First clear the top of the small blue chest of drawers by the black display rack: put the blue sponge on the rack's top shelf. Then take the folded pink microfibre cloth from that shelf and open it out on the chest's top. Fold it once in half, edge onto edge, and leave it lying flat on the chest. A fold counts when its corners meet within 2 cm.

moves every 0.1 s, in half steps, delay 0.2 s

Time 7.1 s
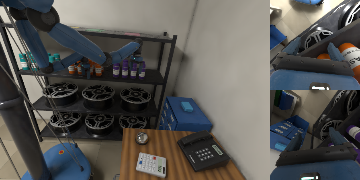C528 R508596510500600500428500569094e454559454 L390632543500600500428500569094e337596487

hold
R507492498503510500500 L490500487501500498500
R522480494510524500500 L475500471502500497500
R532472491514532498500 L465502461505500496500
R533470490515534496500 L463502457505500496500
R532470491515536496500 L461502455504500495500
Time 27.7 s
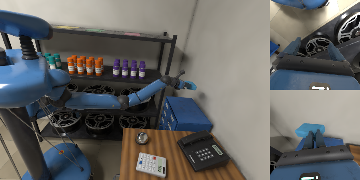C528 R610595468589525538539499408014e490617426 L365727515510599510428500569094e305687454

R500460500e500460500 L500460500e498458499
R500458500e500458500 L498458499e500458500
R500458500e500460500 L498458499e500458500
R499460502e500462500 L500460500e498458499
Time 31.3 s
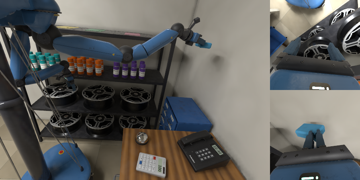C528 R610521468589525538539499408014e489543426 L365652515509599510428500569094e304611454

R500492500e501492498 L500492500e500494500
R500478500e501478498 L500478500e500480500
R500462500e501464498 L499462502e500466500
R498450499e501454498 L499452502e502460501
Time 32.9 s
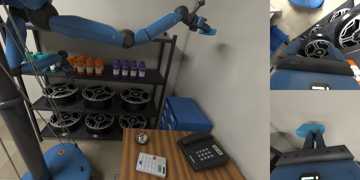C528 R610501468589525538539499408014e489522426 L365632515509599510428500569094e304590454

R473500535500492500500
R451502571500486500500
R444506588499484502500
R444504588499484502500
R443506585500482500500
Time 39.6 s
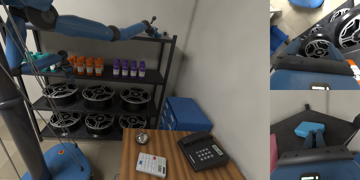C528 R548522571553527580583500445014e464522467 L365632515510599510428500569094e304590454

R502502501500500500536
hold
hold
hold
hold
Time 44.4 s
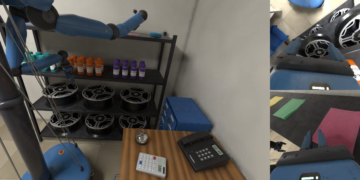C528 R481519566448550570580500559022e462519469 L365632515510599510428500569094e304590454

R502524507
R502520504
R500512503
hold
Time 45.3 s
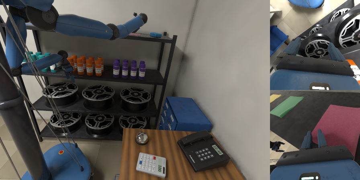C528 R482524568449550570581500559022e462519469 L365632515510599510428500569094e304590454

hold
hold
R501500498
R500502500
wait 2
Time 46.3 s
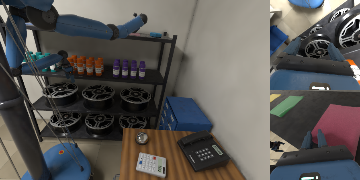C528 R482525568449550570581500559022e462520469 L365632515510599510428500569094e304590454

hold
R500500500
R500502500
hold
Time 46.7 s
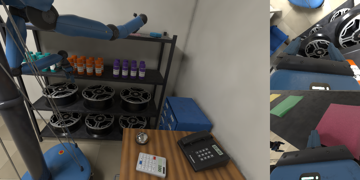C528 R482525568448550570581500559000e462520469 L365632515510599510428500569094e304590454

R500502500
R500504500
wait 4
R500484500
R500464500
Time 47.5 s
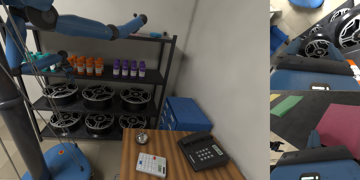C528 R482526568448549570581500559000e462520469 L365632515510599510428500569094e304590454

R502448501502504501500
R502442501502506501500
R506434502503508502500
R508434503503510502500
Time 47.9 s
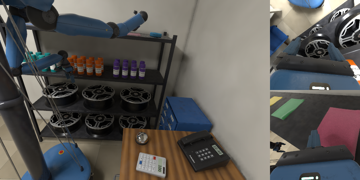C528 R482518568449549571582500558000e463515469 L365632515509599510428500569094e304591454

R503460502
R500486500
hold
R502500501
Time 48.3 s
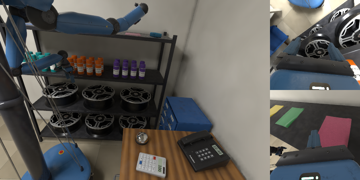C528 R483507569453547574584500554000e463511470 L365632515510599510428500569094e304591454

hold
hold
hold
hold
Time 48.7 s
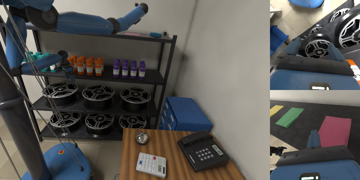C528 R483507569452547574584500554000e463511470 L365632515510599510428500569094e304590454

R498500499
R498500499
R498500499
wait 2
R497524498498496499525
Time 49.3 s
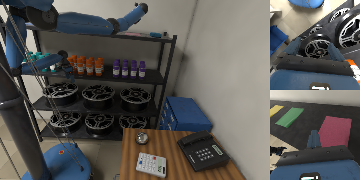C528 R483507569453547574584500554000e463512470 L365632515510599510428500569094e304590454

R497546498497490498536
R497554500497490498500
R498546499498494499500
R498544499498496499500
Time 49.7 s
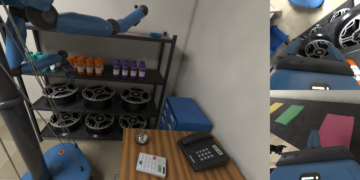C528 R482513568450549571582500558000e463512470 L365632515510599510428500569094e304590454

R500534500
R498518499
R498506499
hold
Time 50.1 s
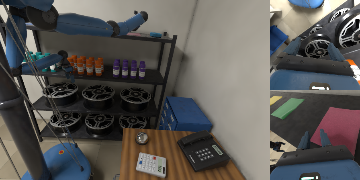C528 R482522568448550570580500560036e462516469 L365632515510599510428500569094e304590454

hold
R503504500
R507510500
R510512500
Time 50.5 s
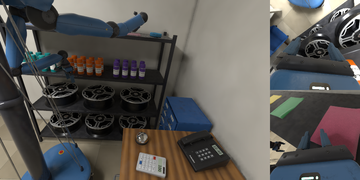C528 R482523568448550570580500560036e462516469 L365632515510599510428500569094e304590454

R507510500
R504506501
hold
hold
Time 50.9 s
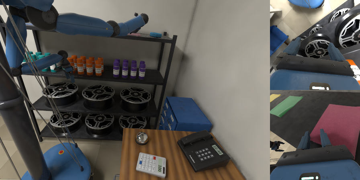C528 R484525569448550570580500560036e463515469 L365632515510599510428500569094e304590454

hold
R500502500
R501504498
R501504498
R498506499
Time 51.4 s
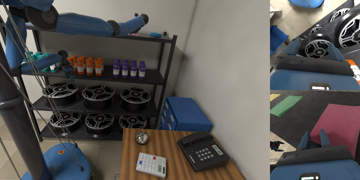C528 R484526569448550570580500560036e463515469 L365632515510599510428500569094e304590454

hold
R500506500
hold
R500508500
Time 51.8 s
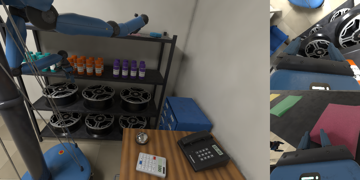C528 R484526568448549570580500560036e463515469 L365632515510599510428500569094e304590454

R500508500498500499490
R502508501498500499490
R502508501498500499490
hold
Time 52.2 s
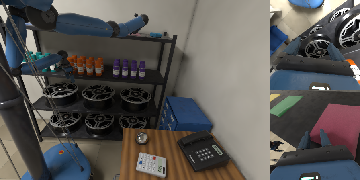C528 R484526568448549570580500559036e463516469 L365632515510599510428500569094e304590454

hold
hold
R502510501500500500503
R502508501
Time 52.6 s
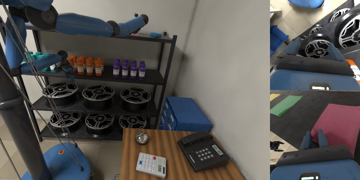C528 R484526568448550570580500559026e463515469 L365632515510599510428500569094e304590454

R502508501497500500495
hold
R500508500498500499500
hold
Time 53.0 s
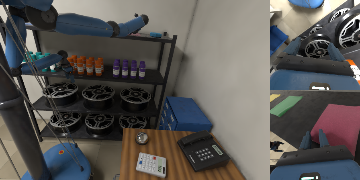C528 R484526568448549570580500559028e463515469 L365632515510599510428500569094e304590454

R502510501
hold
R502510501498500499492
hold
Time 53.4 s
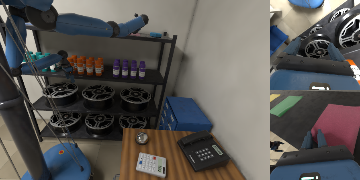C528 R484526568448549570580500559021e463516469 L365632515510599510428500569094e304590454

hold
hold
R502510501498500499493
R502510501498500499493
hold
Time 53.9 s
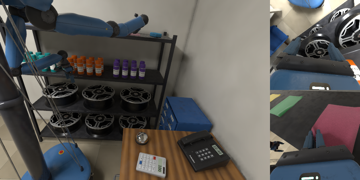C528 R484526568448549570580500559013e463516469 L365632515510599510428500569094e304590454

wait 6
R502512501497500500500
hold
R502510501
hold
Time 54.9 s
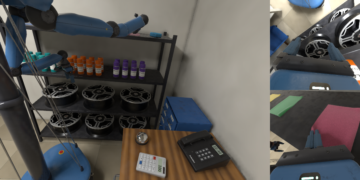C528 R484526568448549570580500560004e463516469 L365632515510599510428500569094e304590454

hold
hold
hold
hold
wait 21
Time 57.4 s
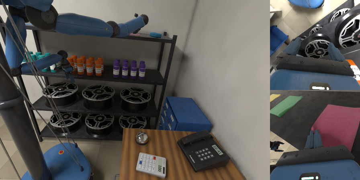C528 R484526568448549570580500560004e463516469 L365632515510599510428500569094e304590454

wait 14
R502496504
R504480505498502499500
R505460504500506500500
R506448499502508501495
R505438496504514501500
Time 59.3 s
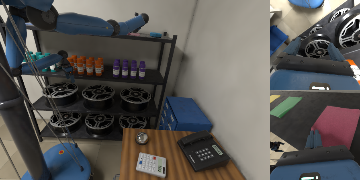C528 R485522569450549571582500558004e463513469 L365632515509599510428500569094e304591454

R508430493506518502500
R510430490505522504500
R514432488503526502500
R517432488503530502500
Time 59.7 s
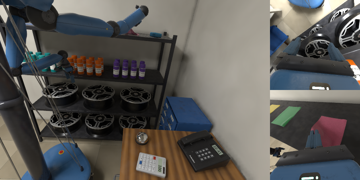C528 R486507568459546578588500547003e463516468 L365632515510599510428500569094e304590454

R517436488506530502500
R510462490504518501500
R502486497
hold
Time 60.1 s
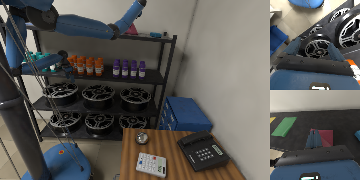C528 R490495565474544586596500529003e463520468 L365632515510599510428500569094e304591454

hold
hold
hold
hold
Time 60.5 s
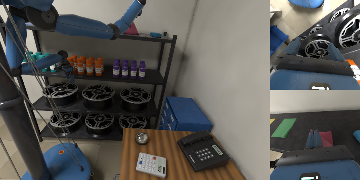C528 R490494565474543586596500529003e463519468 L365632515510599510428500569094e304590454

R500500500500502500500
hold
hold
R500500500
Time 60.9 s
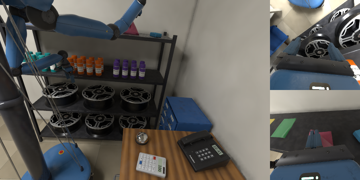C528 R490495565475543586596500528003e463519468 L365632515510599510428500569094e304590454

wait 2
R512468481502512501500
R525440461503526500500
R531436446503532500500
R535444441504532501500
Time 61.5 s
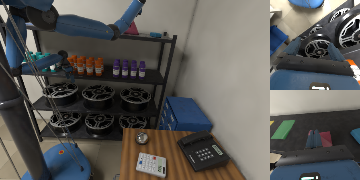C528 R492488561483543589598500519003e464520467 L365632515510599510428500569094e304590454

R539454439504532501500
R543464437503534500500
R549476432503534500500
R553484427503534500500
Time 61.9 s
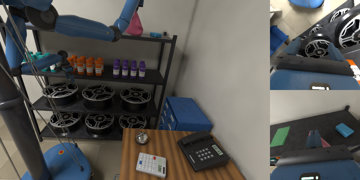C528 R499479549502540592600500497003e466521465 L365632515510599510428500569094e304590454

R559490429503532500500
R565494434501532498500
R575498441501530498500
R580502450501528498500
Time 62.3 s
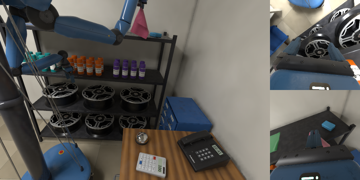C528 R511476534525538589596500473003e470525460 L365632515510599510428500569094e304591454

R589508459501528498500
R595510467503526500500
R600510470503526500500
R602508472501526498500
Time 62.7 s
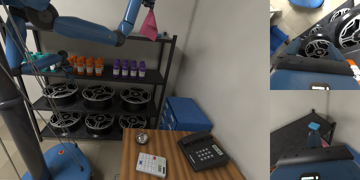C528 R530476523544537582588500453003e474526454 L365632515510599510428500569094e304590454

R600508473501524498500
R600510473501524498500
R597510471501524496500
R593508467501522496500
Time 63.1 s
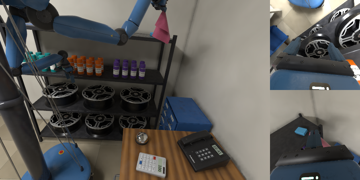C528 R555479516560536572577500436003e479522448 L365632515510599510428500569094e304590454

R586510462501520498500
R581510456501520498500
R573510447501518498500
R566508439501516498500
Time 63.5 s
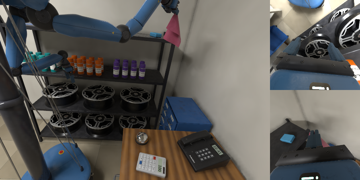C528 R574482508571535562566499425003e483517444 L365632515510599510428500569094e304590454

R559508435500514497500
R554510428500514497500
R553510427501514498500
R553510427503514500500
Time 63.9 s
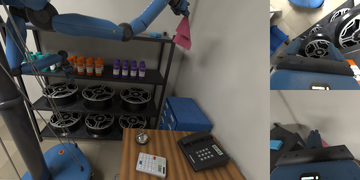C528 R588484493577533554557499418003e486516437 L365632515510599510428500569094e304590454

R553510427503514500500
R550510427501512498500
R550510427500512500500
R551510426500514500500
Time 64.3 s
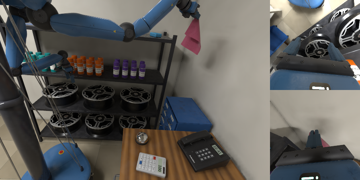C528 R599486477582532547549500413003e489514429 L365632515510599510428500569094e304590454

R551508426501514498500
R551510426501514498500
R550508427501512498500
R549508429501512498500
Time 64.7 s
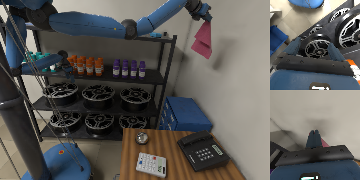C528 R609489463586532540542500409003e491511424 L365632515510599510428500569094e304590454

R540508440501512498500
R533506453498510499500
R530504460498508499500
R520502470
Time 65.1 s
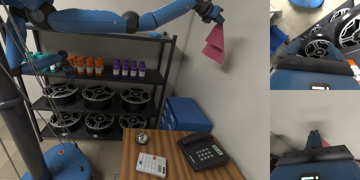C528 R620491447590531531533500406003e493500416 L365632515510599510428500569094e304590454

R508500483500502500500
hold
hold
hold
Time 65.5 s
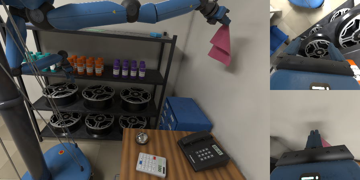C528 R623491443590531530531500405003e493491414 L365632515510599510428500569094e304590454

hold
R499500502
R499502502 L500502500
R500506500e500506500 L500506500e500508500
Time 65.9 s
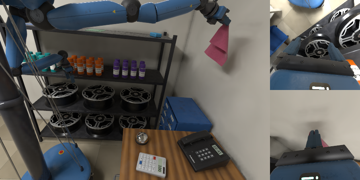C528 R623491443590531530531500405003e493491414 L365632515510599510428500569094e304590454

R498514499e500510500 L498514499e500516500
R498520499e500520500 L498520499e500524500
R500524500e500526500 L500526500e500528500
R500530500e500532500 L500532500e500532500
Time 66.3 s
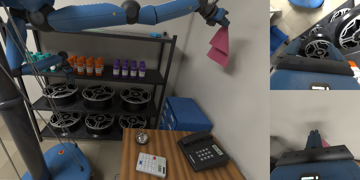C528 R623494443590531530531500405003e493493414 L365634515510599510428500569094e304592454

R500538500e500542500 L500538500e500538500
R500544500e502554501 L500544500e500540500
R500548500e503564502 L500550500e498540499
R500546500e502556501 L500546500e498540499
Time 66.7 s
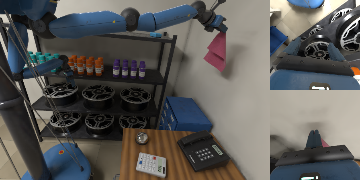C528 R623503443590531530531500405003e493503414 L365644515510599510428500569094e304601454

R500544500e500548500 L500542500e498540499
R498538499e500542500 L500538500e500540500
R498538499e500540500 L498538499e500540500
R498536499e500538500 L498538499e500540500
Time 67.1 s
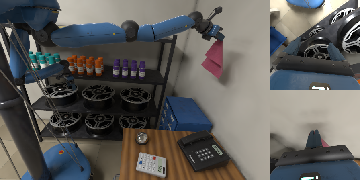C528 R623512443590531530531500405003e493512414 L365652515510599510428500569094e304608453

R500538500e500540500 L500540500e500540500
R500538500e500538500 L500538500e500540500
R500540500e500540500 L500540500e500540500
R500538500e500540500 L500540500e500540500
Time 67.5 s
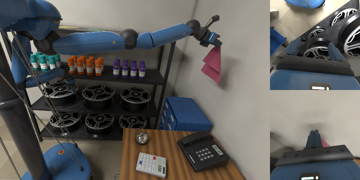C528 R623522443590531530531500405003e493523414 L365662515510599510428500569094e304619453

R500536500e500538500 L500538500e500540500
R500540500e500542500 L499540502e500540500
R498540499e500542500 L499540502e500540500
R500538500e500540500 L500538500e500540500
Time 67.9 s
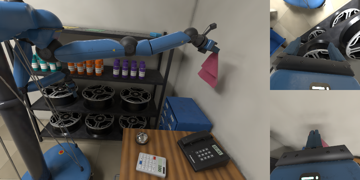C528 R623529443590531530531500405003e493530414 L365670515510599510428500569094e304626453

R500536500e500538500 L500536500e498538499
R500538500e500540500 L498538499e498538499
R500538500e500540500 L498540499e498540499
R500538500e500540500 L500538500e500540500
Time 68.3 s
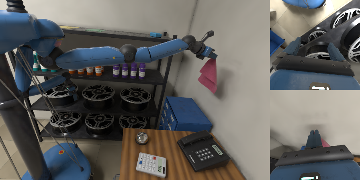C528 R623539443590531530531500405003e493541414 L365680515510599510428500569094e304636453

R500538500e500540500 L500538500e500540500
R500538500e500540500 L500538500e500540500
R500538500e500538500 L500538500e500540500
R498536499e500538500 L500536500e500540500
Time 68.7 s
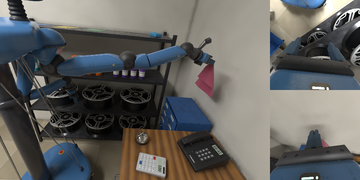C528 R623547443590531530531500405003e493547414 L365687515510599510428500569094e304643453

R498540499e500542500 L500540500e500540500
R500538500e500540500 L500540500e500540500
R500538500e499536502 L500538500e500540500
R500538500e500538500 L500538500e500540500
